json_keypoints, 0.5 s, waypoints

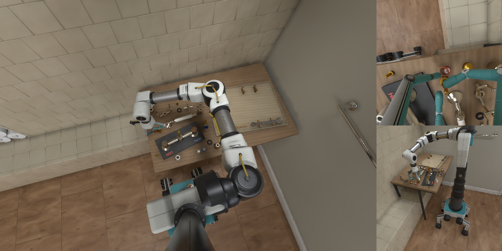R 475 87 806, 0 0 -100, 75 -66 0, 8, tips 0 0 199, 13 8 146, -14 8 146. Base. Camera 57 -21 1865, 34 -11 -93, -30 -95 0
{"arm": {"points": [474.4, 86.5, 925.8, 464.1, 95.8, 805.8, 485.1, 77.3, 805.8], "thumb": [0.0, 0.0, 199.4], "index": [13.2, 8.1, 146.2], "middle": [-13.6, 7.8, 146.2]}, "base": [0.0, 0.0, 0.000]}

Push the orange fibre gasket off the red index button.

{"arm": {"points": [473.6, 86.5, 906.1, 465.2, 97.2, 786.0, 484.4, 76.3, 786.2], "thumb": [0.0, 0.0, 199.8], "index": [12.8, 8.3, 146.9], "middle": [-13.6, 7.9, 146.1]}, "base": [0.2, 0.3, 0.000]}
